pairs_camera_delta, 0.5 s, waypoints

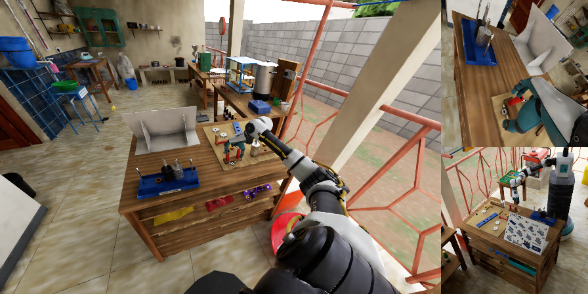R 74 35 783, -4 79 61, -88 -32 35, 61, tips 15 9 125, 24 85 125, 6 86 126, -10 41 66, -21 39 59. Base. Head -40 36. Camera 1432, 3 -79 -62

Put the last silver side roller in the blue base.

position x=+141 y=-105 z=+66 rotation rx=-0.9 ry=+21.8 rz=+16.9 grip=-1 thumb thumb_x=+0 thumb_y=+0 thumb_z=+0 index index_x=+0 index_y=+0 index_z=+0 middle middle_x=+0 middle_y=+0 middle_z=+0 ring ring_x=+0 ring_y=+0 ring_z=-1 little little_x=+0 little_y=+0 little_z=+0 | base forward=+0 left=+0 turn_left=+0.0
